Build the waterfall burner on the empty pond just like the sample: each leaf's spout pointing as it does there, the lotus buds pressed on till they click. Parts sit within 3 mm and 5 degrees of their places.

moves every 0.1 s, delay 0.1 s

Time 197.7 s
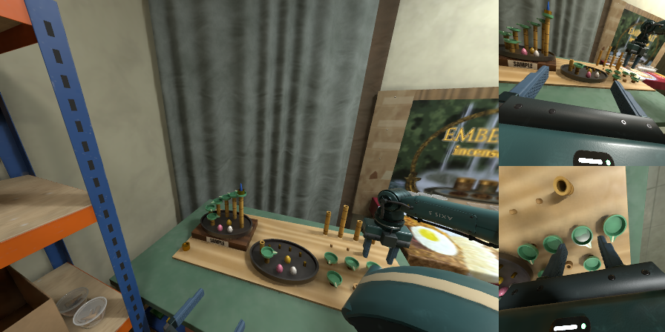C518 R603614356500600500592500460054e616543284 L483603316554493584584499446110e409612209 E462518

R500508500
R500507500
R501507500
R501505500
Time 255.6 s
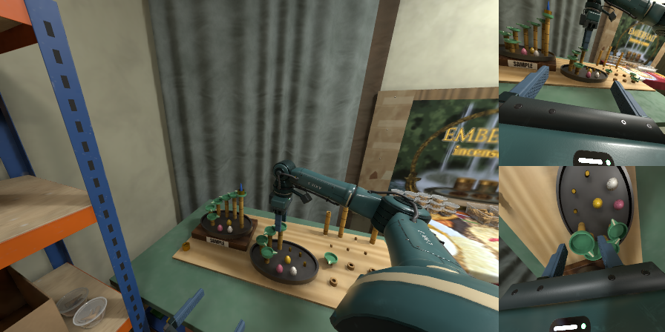C518 R528598381500600500453500412054e583556331 L483603316554493584584499446110e409612209 E462518

R508477505500500500503
R522481509500501500500
R535486514500503500497
R542492518500503500500
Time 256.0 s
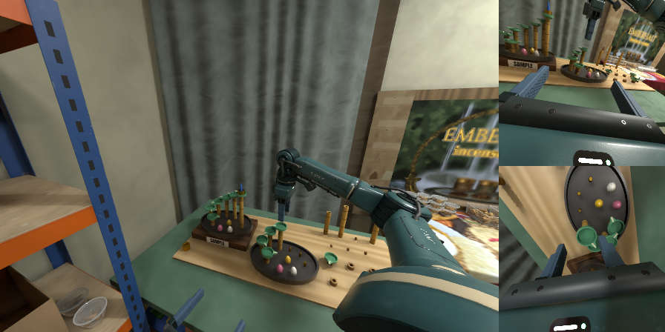C518 R532588383500600500453500412057e584553331 L483603316554493584584499446110e410612209 E462518

R546496520500503500497
R547498519500503500497
R548498518501503500500
R548499519501503499497
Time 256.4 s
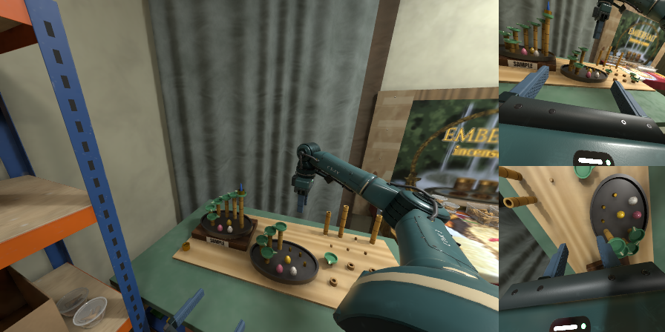C518 R552586391500600500449500414051e588551328 L483603316554493584584499446110e409612209 E462518

R547499521500503499500
R546498522500503500497
R542501520500503500500
R537508518501503499497
